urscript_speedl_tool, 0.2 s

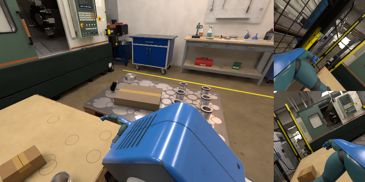R -140 437 386, -88 25 -41, -46 -19 87, 96, tips 15 -28 112, 21 123 112, 4 125 111. L -539 298 -17, -39 13 91, 91 -9 40, 96, tips 15 12 123, 21 -106 124, 4 -106 125. Base. Head -72 30. Camera 1285, 0 50 87, 100 0 0

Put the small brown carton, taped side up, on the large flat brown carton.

speedl(in_tool([-0.017, 0.122, 0.188, 0.23, -0.43, -0.04]), a=5) # right
rq_move(0) # right
set_thumb([0.000, 0.002, 0.001]) # right
set_index([0.000, -0.006, 0.007]) # right
set_middle([0.000, 0.000, 0.001]) # right
speedl(in_tool([0.000, 0.000, 0.000, 0.00, 0.00, 0.00]), a=5) # left
rq_move(0) # left
set_thumb([0.000, 0.000, 0.000]) # left
set_index([0.000, 0.000, 0.000]) # left
set_middle([0.000, 0.000, 0.000]) # left
set_base([0.000, 0.000, 0.00])
set_head([0.00, 0.00])
